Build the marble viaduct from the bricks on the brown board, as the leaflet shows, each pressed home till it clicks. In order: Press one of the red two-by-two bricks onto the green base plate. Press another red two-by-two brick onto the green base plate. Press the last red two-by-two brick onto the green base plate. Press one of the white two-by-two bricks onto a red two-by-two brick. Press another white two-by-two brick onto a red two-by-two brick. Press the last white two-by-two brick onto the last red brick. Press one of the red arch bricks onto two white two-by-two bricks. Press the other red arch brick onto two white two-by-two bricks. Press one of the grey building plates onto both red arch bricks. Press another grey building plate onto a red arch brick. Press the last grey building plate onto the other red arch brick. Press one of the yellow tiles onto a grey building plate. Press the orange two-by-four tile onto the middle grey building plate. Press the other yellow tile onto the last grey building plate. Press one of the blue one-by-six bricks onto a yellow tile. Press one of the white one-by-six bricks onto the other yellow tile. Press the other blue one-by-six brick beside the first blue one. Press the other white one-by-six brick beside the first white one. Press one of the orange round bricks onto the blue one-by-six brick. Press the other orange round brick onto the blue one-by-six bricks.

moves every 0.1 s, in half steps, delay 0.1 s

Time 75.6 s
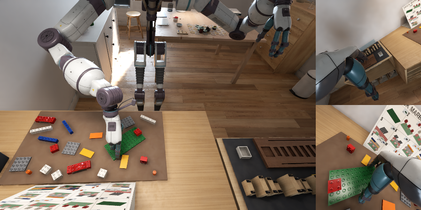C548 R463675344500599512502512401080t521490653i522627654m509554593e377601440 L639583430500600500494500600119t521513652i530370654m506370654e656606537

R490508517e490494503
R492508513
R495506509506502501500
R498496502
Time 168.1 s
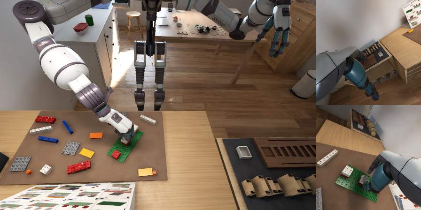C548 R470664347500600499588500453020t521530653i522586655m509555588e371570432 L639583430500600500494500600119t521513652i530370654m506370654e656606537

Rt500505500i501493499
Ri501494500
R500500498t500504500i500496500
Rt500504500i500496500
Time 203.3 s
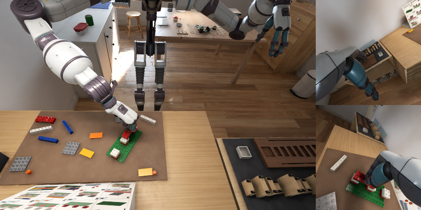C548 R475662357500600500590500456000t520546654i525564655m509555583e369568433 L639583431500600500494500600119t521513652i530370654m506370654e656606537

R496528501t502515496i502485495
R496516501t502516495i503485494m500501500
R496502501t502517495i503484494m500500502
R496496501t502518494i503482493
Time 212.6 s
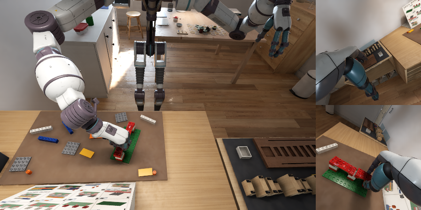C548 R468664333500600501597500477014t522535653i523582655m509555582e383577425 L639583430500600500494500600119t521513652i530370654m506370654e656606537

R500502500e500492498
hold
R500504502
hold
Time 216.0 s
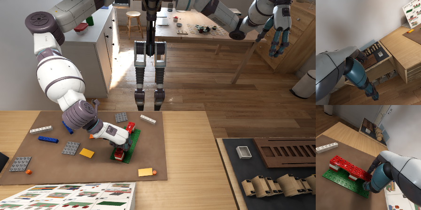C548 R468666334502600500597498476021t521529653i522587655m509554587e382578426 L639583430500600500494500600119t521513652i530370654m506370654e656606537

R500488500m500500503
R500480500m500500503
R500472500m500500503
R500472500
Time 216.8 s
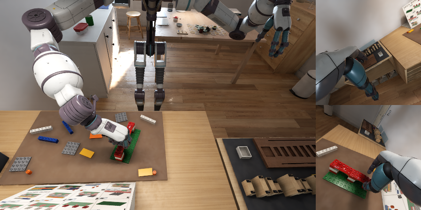C548 R468660334502600500597498476020t521530654i522586655m509554592e381575426 L639583430500600500494500600119t521513652i530370654m506370654e656606537

Rt500503500i501495500
R502500500t500506500i501492500
R502500500500500502500i501492500
R502502500t500505500i501492500
Rt500505500i501492500
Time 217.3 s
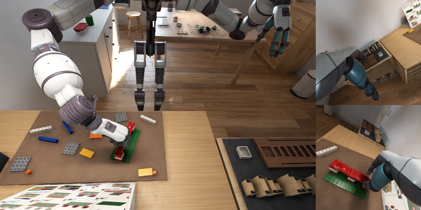C548 R468660334502600500597498476012t521535654i523579656m509554592e381575426 L639583430500600500494500600119t521513652i530370654m506370654e656606537

R502502500t500505500i501492500
R502500500500500502500t500505500i501492500
Rt500505500i501492500
R502500502t500505500
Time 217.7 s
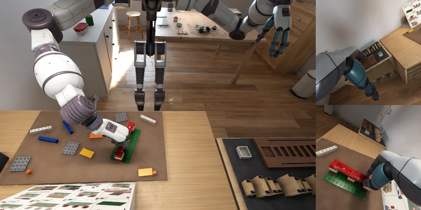C548 R469660334501600500597499476003t522540654i524571656m509554592e382575425 L639583430500600500494500600119t521513652i530370654m506370654e656606537

Rt500506499
Rt500506500
Rt500505500
Rt500505500
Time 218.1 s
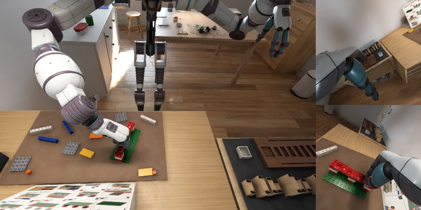C548 R469660334500600500597500476000t522546653i525565655m509554592e382575425 L639583430500600500494500600119t521513652i530370654m506370654e656606537

Rt500503499i500497499
Rt500506498i501493498m500500498
R500504500t501510497i502489497m500499496
R500506500t501510497
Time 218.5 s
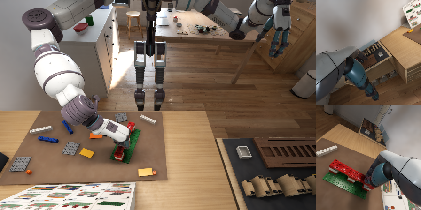C548 R469660334500600500597500476000t521549653i525565655m509554591e382575425 L639583430500600500494500600119t521513652i530370654m506370654e656606537

R500510500m500500496
R500512500t500502499i499501500m500500496
R500518500t501512496i501489496m500501498
R500520500t500504499i499501500m500501500e506502497
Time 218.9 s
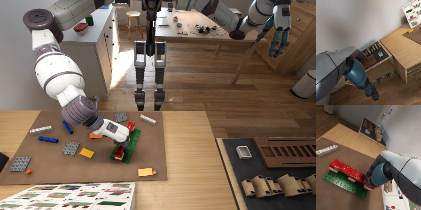C548 R469661334500600500597500476000t521547654i525563655m509554586e382575425 L639583430500600500494500600119t521513652i530370654m506370654e656606537

R500524500t501506499i500501500m500500503e506504497
R500528498m500500504
Rt501505499m500500504
Rt501503499i500501500m500500503
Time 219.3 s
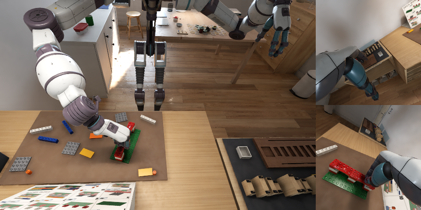C548 R469662334500600500597500476000t521548654i525563655m509554589e383575425 L639583431500600500494500600119t521513652i530370654m506370654e656606537

hold
Rm500500502
Rt501505499i500499500
Rm499500500
Rm500500499
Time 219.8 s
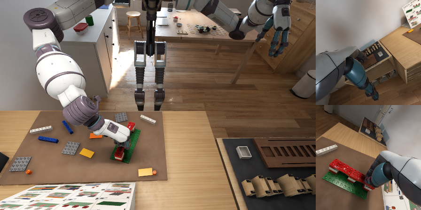C548 R469662334500600500597500476000t521548653i525564655m509554592e383575425 L639583431500600500494500600119t521513652i530370654m506370654e656606537

Rt501509498i501494498m500500497
R500524498m500500496
R500512498i501493498m500500496
R500502498t502512497i502487496m500500496
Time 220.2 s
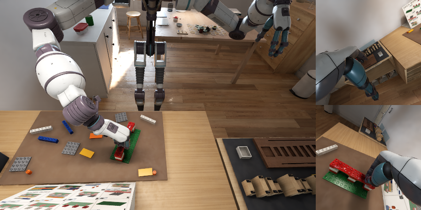C548 R469662334499600500597500476000t521549654i525565655m509554590e383575425 L639583431500600500494500600119t521513652i530370654m506370654e656606537

R500500498m500500496
R500500498m500500496
Rt501502499i499500500m500500499
Rt501501499i499500500m500500504
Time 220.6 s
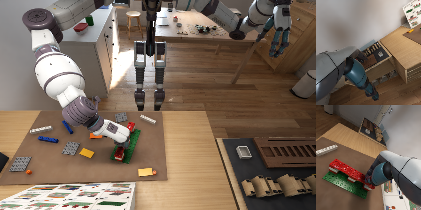C548 R469661334500600500597500476000t521550654i525564655m509554584e382575425 L639583430500600500494500600119t521513652i530370654m506370654e656606537

Rt501502499i500499500m500500506
Rt501506499i501495499m500500505
Rt501508498i501492498m500500501
Rt501506498i501495498m500500497
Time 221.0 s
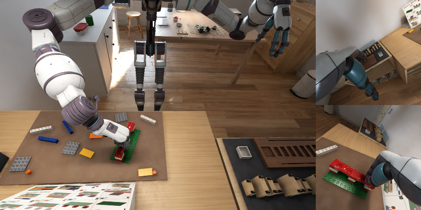C548 R469661334500600500597500476000t521549654i525565655m509554590e382575425 L639583430500600500494500600119t521513652i530370654m506370654e656606537

Rt501502499i500499500m500500499
Rt501508498i501493498
Rt502511497i502489497m500500497
Rt502509497i502491497
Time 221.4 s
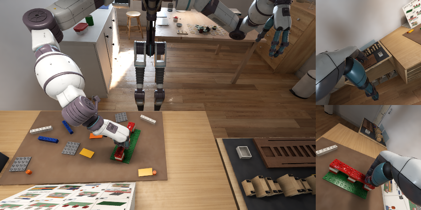C548 R469661334500600500597500476000t520550654i525566655m509554588e382575425 L639583430500600500494500600119t521513652i530370654m506370654e656606537

Rt501502499i500498499
Rt501504499i500496499m500500502
Rt502510497i501490497m500501500
Rt502511497i502489497m500501497
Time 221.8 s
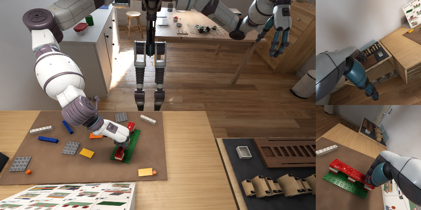C548 R469661334500600500597500476000t520550653i525566655m509554585e382575425 L639583430500600500494500600119t521513652i530370654m506370654e656606537

Rt502508498i501494498
Rt501491502i499514503m500500499
Rt500471504i497541503m500499505
Rt500453502i496557498m500500507
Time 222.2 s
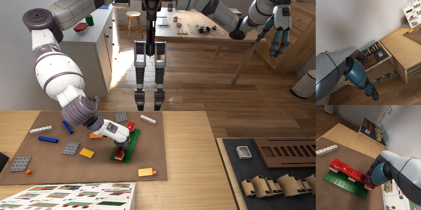C548 R469661334500600500597500476000t520550654i525567656m509555583e382575425 L639583430500600500494500600119t521513652i530370654m506370654e656606537

Rt501448497i498544496m500500508
Rt501463495m500500506
Rt501478496i500515496
hold
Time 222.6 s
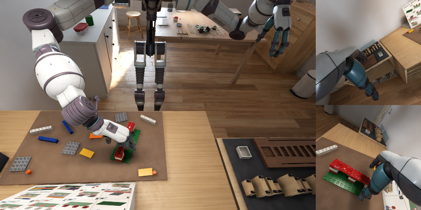C548 R469661334500600500597500476071t521496654i522618656m509554592e382575425 L639583430500600500494500600119t521513652i530370654m506370654e656606537

hold
R499500504i500499500
R498490514502496500500t500503501i500494502
R494480529502490500500t500506501i500491501
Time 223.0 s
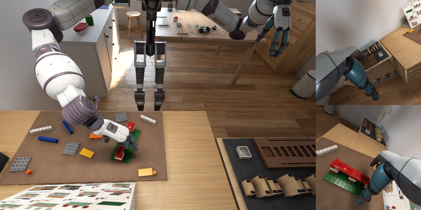C548 R469661334500600500597500476084t522487652i521628653m509554593e382575425 L639583430500600500494500600119t521513652i530370654m506370654e656606537

R489478556502482500500t500510501i500490501
R481486583502476498500t500511501i500490500e450488533
R477492602504470498500t500511500i500490500e445490539
R477496606504468498500t500510500i500490500e447496539
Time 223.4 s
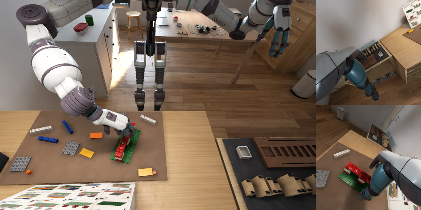C548 R466657348501600501600499491066t522498654i522614655m509554593e374573430 L639583430500600500494500600119t521513652i530370654m506370654e656606537

R480506608506468499500t500510500i500489496e455502538
R479516606506468499500t500509499i501489490e460506537
R482530597506470499500t500510493i500495494e470512534
R482554591506472499500t501510488i501497492e479522527
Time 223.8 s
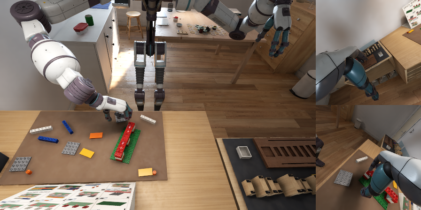C548 R461659370501600503599499514045t522511653i522599648m509554593e364572439 L639583430500600500494500600119t521513652i530370654m506370654e656606537

R484562577506476499500t500506499i500495499m500500499e486526520
R486562560504482499500t499495506i500500498m500500499e494526515
R493552539504488499500t499495506i500501499m499500500e501522508
R497540521502494500500t500501495m500500501
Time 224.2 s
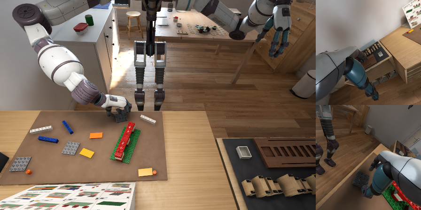C548 R458671386501600505596498529040t522515652i522597645m509554592e360577444 L639583430500600500494500600119t521513652i530370654m506370654e656606537

R499528510t500508493i500498500m500500501
R501514504t500513494i501491499m500500497
R500504500t500501495i500500499m500500499
R500504500t500499500i500498499m500500499
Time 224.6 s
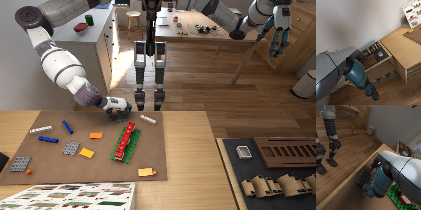C548 R458676388501600506595497531033t522522646i523595644m508554593e360580445 L639583430500600500494500600119t521513652i530370654m506370654e656606537

Rt500502500i500496499m500500497
Rt500497500i500502500m500500501
Rt501497497i500505500m500500502
Ri499506500
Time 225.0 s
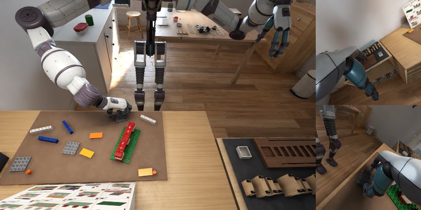C548 R458677388501600506595498531032t522522644i523593643m508554591e360580445 L639583430500600500494500600119t521513652i530370654m506370654e656606537

hold
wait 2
R500498500
hold
hold
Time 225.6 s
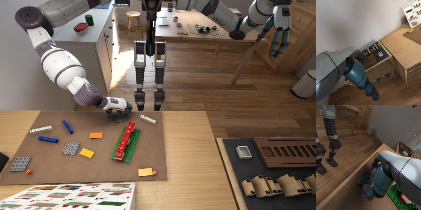C548 R458676388501600506595498531037t523519642i523597643m508554593e360580445 L639583430500600500494500600119t521513652i530370654m506370654e656606537

hold
R502512500500498500500
R502520500
R500522500
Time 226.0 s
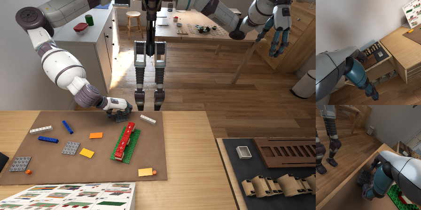C548 R458677388501600506595498531037t523519642i523597643m508554593e361580444 L639583430500600500494500600119t521513652i530370654m506370654e656606537

R498516498
R500510500
hold
hold
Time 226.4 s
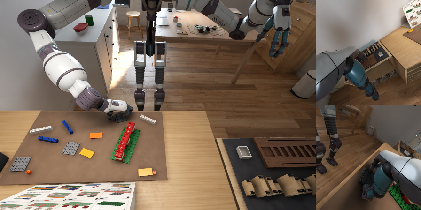C548 R458681388501600506595498532037t523519642i523597643m508554593e362582444 L639583430500600500494500600119t521513652i530370654m506370654e656606537

R500502500
hold
hold
hold
R500502500
R500504500
hold
Rt499500500
R500504500
hold
hold
R500504500
hold
Rt500500501
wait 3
Rt499499501
hold
hold
R500506500t501503494i501497494
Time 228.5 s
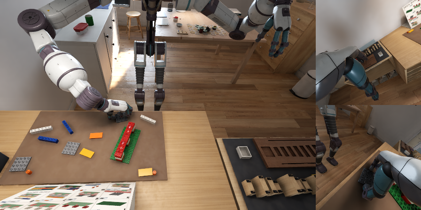C548 R458681388500600506595498531036t523519642i523597643m508554593e362582444 L639583430500600500494500600119t521513652i530370654m506370654e656606537

Rt502505492i502495492
hold
Rt500501502i500499502
Rt498502504i500495503m500500497
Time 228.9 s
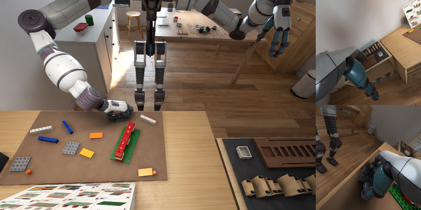C548 R458682387500600506595498532033t525522635i524597636m508554593e362583444 L639583430500600500494500600119t521513652i530370654m506370654e656606537

Rm500499496
Rt500504499i501495498
Rt500504498m500500496
Rm500500496
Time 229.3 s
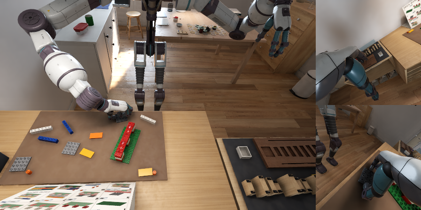C548 R458681388500600506595498531032t524521638i524595639m508553589e362583444 L639583430500600500494500600119t521513652i530370654m506370654e656606537

Rm500500496
Ri500495499m500500496
R500500500
R500496500m500501497
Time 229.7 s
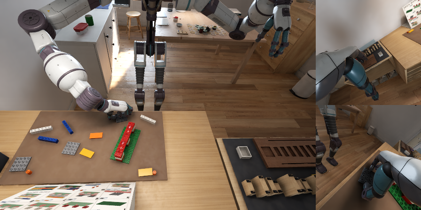C548 R458682388500600506595498532033t524521638i524595639m508554584e362583444 L639583430500600500494500600119t521513652i530370654m506370654e656606537

R500486500
R500470500e494480497
R503448492500502500500
R507428477500508502500
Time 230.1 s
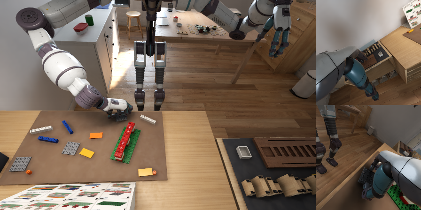C548 R458677387501600506595498531033t523521638i524595639m508555582e361581444 L639583430500600500494500600119t521513652i530370654m506370654e656606537

R512416456500516502500
R520418437500522500500e510464481
R526436418500530500500e520472471
R532462401500536500500e534484463
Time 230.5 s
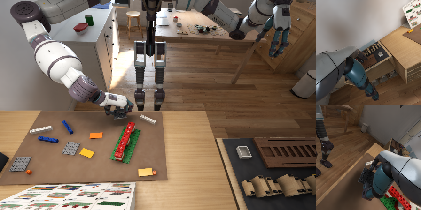C548 R461662379500600506598498521033t523521638i524595639m508555582e361574442 L639583430500600500494500600119t521513652i530370654m506370654e656606537

R533488397500538500500e541498460
R531494399498536500500e543498460
R527504412498532500500e540502467
R523508426498528500500e537502473
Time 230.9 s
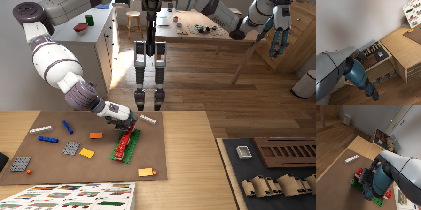C548 R468657356502600507600499492033t523521638i524595639m508555582e369572433 L639583430500600500494500600119t521513652i530370654m506370654e656606537

R515512448498522500500
R508522471496512501500
R504526487496506501500
R501518496498502500500
